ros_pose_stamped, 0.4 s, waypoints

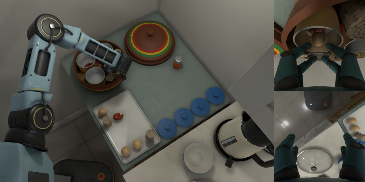R 348 17 1098, 0 0 -100, 0 100 0, 112, tips 19 -66 131, 19 66 131, -19 66 131, -19 -66 131. L 208 640 927, -37 49 -79, -81 -59 0, 33, tips 19 23 131, 19 -26 131, -19 -13 128, -19 13 128. Base. Camera 382 92 1898, -3 38 -93, 100 8 0
right_pose: {position: {x: 0.3479, y: 0.0165, z: 1.0984}, orientation: {x: 0.000, y: -1.000, z: 0.001, w: 0.001}}
right_gripper: {position: 0.1117}
right_thumb: {thumb_x: 0.0186, thumb_y: -0.0658, thumb_z: 0.1312}
right_index: {index_x: 0.0186, index_y: 0.0657, index_z: 0.1312}
right_middle: {middle_x: -0.0186, middle_y: 0.0657, middle_z: 0.1312}
right_ring: {ring_x: -0.0186, ring_y: -0.0657, ring_z: 0.1312}
left_pose: {position: {x: 0.2083, y: 0.6398, z: 0.9273}, orientation: {x: -0.844, y: 0.427, z: 0.290, w: 0.146}}
left_gripper: {position: 0.0331}
left_thumb: {thumb_x: 0.0186, thumb_y: 0.0228, thumb_z: 0.1313}
left_index: {index_x: 0.0186, index_y: -0.0265, index_z: 0.1314}
left_middle: {middle_x: -0.0186, middle_y: -0.0131, middle_z: 0.1282}
left_ring: {ring_x: -0.0186, ring_y: 0.0130, ring_z: 0.1282}
base: {forward: 0.0000, left: 0.0000, turn_left: 0.000}

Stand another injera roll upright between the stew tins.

right_pose: {position: {x: 0.3480, y: 0.0165, z: 1.0984}, orientation: {x: 0.000, y: -1.000, z: 0.001, w: 0.001}}
left_pose: {position: {x: 0.2154, y: 0.5588, z: 0.9807}, orientation: {x: -0.902, y: 0.293, z: 0.302, w: 0.099}}
left_gripper: {position: 0.0315}
left_thumb: {thumb_x: 0.0186, thumb_y: 0.0238, thumb_z: 0.1312}
left_index: {index_x: 0.0186, index_y: -0.0239, index_z: 0.1314}
left_middle: {middle_x: -0.0186, middle_y: -0.0221, middle_z: 0.1312}
left_ring: {ring_x: -0.0186, ring_y: 0.0234, ring_z: 0.1311}
base: {forward: -0.0001, left: 0.0001, turn_left: 0.000}
